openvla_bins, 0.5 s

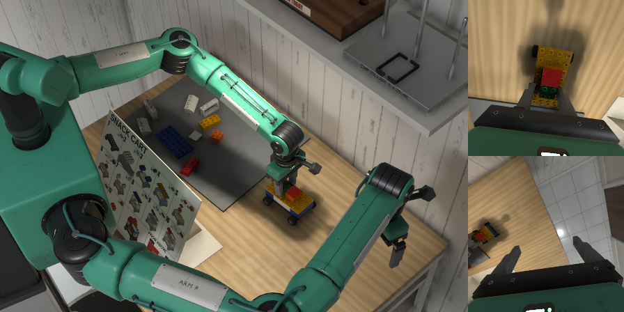R 318 187 1446, 6 63 78, 42 69 -59, 110. L 146 84 1858, 5 63 78, -71 57 -41, 46. Base. Camera 1580, -6 -63 -78

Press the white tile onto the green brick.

127 128 128 128 128 128 255 128 128 128 128 128 128 92 128 128 128
